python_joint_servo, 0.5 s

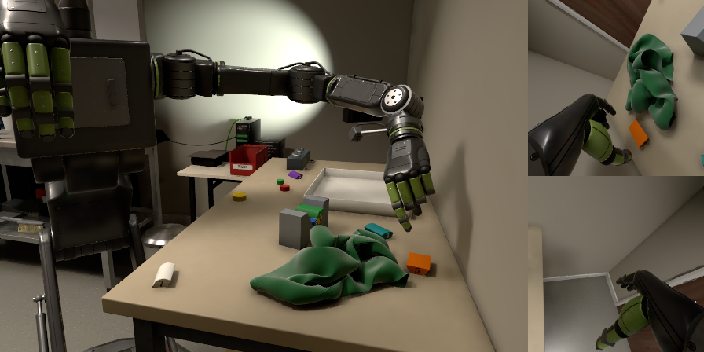R joints 88 23 -57 99 -124 108 -119, 521 -70 295, 0 0 -100, 100 0 0, 96, tips 15 -12 123, 21 106 124, 4 106 125, -13 107 122, -28 104 102. L joints 82 69 -88 67 120 -52 -82, 566 474 95, 32 18 -93, -49 87 0, 48, tips 15 -4 124, 15 -90 126, 6 -43 74, -10 -41 66, -21 -39 60. Torso joints 378. Base. Camera 1008 -81 346, -84 47 -26, 49 87 0
right.servo_j([1.537, 0.393, -1.003, 1.731, -2.172, 1.881, -2.083])
right.gripper.move(0.096)
right.move_thumb(0.015, -0.012, 0.123)
right.move_index(0.021, 0.106, 0.124)
right.move_middle(0.004, 0.106, 0.125)
right.move_ring(-0.013, 0.107, 0.122)
right.move_little(-0.028, 0.104, 0.102)
left.servo_j([1.425, 1.199, -1.534, 1.172, 2.092, -0.905, -1.433])
left.gripper.move(0.048)
left.move_thumb(0.015, -0.004, 0.124)
left.move_index(0.015, -0.090, 0.126)
left.move_middle(0.006, -0.043, 0.074)
left.move_ring(-0.010, -0.041, 0.066)
left.move_little(-0.021, -0.039, 0.060)
torso.move(0.378)
base.move(0.000, 0.000, 0.000)

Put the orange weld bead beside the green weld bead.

right.servo_j([1.531, 0.395, -1.005, 1.737, -2.174, 1.879, -2.080])
left.servo_j([1.362, 1.146, -1.558, 1.121, 2.065, -0.768, -1.356])
left.move_thumb(0.015, -0.003, 0.124)
left.move_ring(-0.010, -0.041, 0.065)
left.move_little(-0.022, -0.039, 0.059)
torso.move(0.381)
